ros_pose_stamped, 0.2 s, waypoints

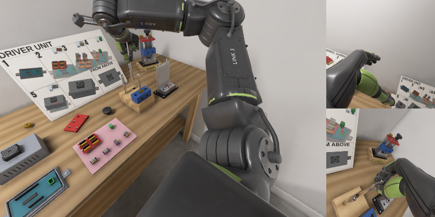R 534 -375 206, 7 -10 -99, 59 -80 12, 0, tips 15 40 124, 25 56 126, 6 51 124, -10 43 56, -22 42 51. L 398 193 465, 65 -64 -41, -76 -54 -37, 96, tips 15 12 123, 21 -106 124, 4 -106 125, -13 -107 122, -28 -104 102. Base. Head -50 45. Camera 74 -62 441, 45 -54 -71, -76 -64 0
right_pose: {position: {x: 0.5336, y: -0.3746, z: 0.2060}, orientation: {x: 0.949, y: 0.309, z: 0.016, w: 0.056}}
right_gripper: {position: 0.0000}
right_thumb: {thumb_x: 0.0152, thumb_y: 0.0399, thumb_z: 0.1241}
right_index: {index_x: 0.0252, index_y: 0.0564, index_z: 0.1257}
right_middle: {middle_x: 0.0056, middle_y: 0.0511, middle_z: 0.1243}
right_ring: {ring_x: -0.0104, ring_y: 0.0427, ring_z: 0.0557}
right_little: {little_x: -0.0221, little_y: 0.0422, little_z: 0.0505}
left_pose: {position: {x: 0.3981, y: 0.1926, z: 0.4654}, orientation: {x: 0.696, y: -0.472, z: 0.533, w: 0.096}}
left_gripper: {position: 0.0960}
left_thumb: {thumb_x: 0.0150, thumb_y: 0.0120, thumb_z: 0.1231}
left_index: {index_x: 0.0211, index_y: -0.1056, index_z: 0.1242}
left_middle: {middle_x: 0.0040, middle_y: -0.1062, middle_z: 0.1253}
left_ring: {ring_x: -0.0126, ring_y: -0.1069, ring_z: 0.1215}
left_little: {little_x: -0.0282, little_y: -0.1044, little_z: 0.1022}
base: {forward: 0.0000, left: 0.0000, turn_left: 0.000}
head: {pan: -0.871, tilt: 0.787}

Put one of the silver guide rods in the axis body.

right_pose: {position: {x: 0.5334, y: -0.3747, z: 0.2068}, orientation: {x: 0.949, y: 0.309, z: 0.016, w: 0.056}}
right_thumb: {thumb_x: 0.0168, thumb_y: 0.0555, thumb_z: 0.1184}
right_index: {index_x: 0.0218, index_y: 0.0447, index_z: 0.1210}
right_middle: {middle_x: 0.0055, middle_y: 0.0469, middle_z: 0.1222}
right_ring: {ring_x: -0.0107, ring_y: 0.0432, ring_z: 0.0556}
right_little: {little_x: -0.0217, little_y: 0.0421, little_z: 0.0504}
left_pose: {position: {x: 0.3981, y: 0.1927, z: 0.4655}, orientation: {x: 0.695, y: -0.472, z: 0.533, w: 0.096}}
base: {forward: 0.0000, left: -0.0002, turn_left: 0.000}
